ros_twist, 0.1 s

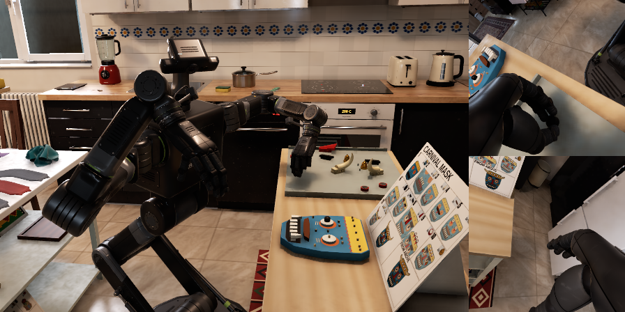R 380 -349 291, 0 0 -100, 100 0 0, 96, tips 15 -12 123, 21 106 124, 4 106 125, -13 107 122, -28 104 102. L 274 345 47, 0 0 -100, -3 100 0, 11, tips 16 -33 124, 24 -60 125, 6 -59 125, -10 -41 63, -21 -39 57. Base. Camera 915 -985 651, -54 77 -34, 82 57 -3

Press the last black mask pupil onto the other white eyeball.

right_twist: {linear: {x: 0.000, y: 0.000, z: 0.000}, angular: {x: 0.00, y: 0.00, z: 0.00}}
right_gripper: {position: 0.096}
right_thumb: {thumb_x: 0.000, thumb_y: 0.000, thumb_z: 0.000}
right_index: {index_x: 0.000, index_y: 0.000, index_z: 0.000}
right_middle: {middle_x: 0.000, middle_y: 0.000, middle_z: 0.000}
right_ring: {ring_x: 0.000, ring_y: 0.000, ring_z: 0.000}
right_little: {little_x: 0.000, little_y: 0.000, little_z: 0.000}
left_twist: {linear: {x: 0.000, y: 0.000, z: 0.000}, angular: {x: 0.00, y: 0.00, z: 0.00}}
left_gripper: {position: 0.000}
left_thumb: {thumb_x: 0.000, thumb_y: 0.000, thumb_z: 0.000}
left_index: {index_x: -0.005, index_y: 0.010, index_z: -0.003}
left_middle: {middle_x: 0.000, middle_y: 0.000, middle_z: 0.000}
left_ring: {ring_x: 0.000, ring_y: 0.000, ring_z: 0.000}
left_little: {little_x: -0.009, little_y: -0.002, little_z: -0.007}
cmd_vel: {linear: {x: 0.000, y: 0.000}, angular: {z: 0.00}}
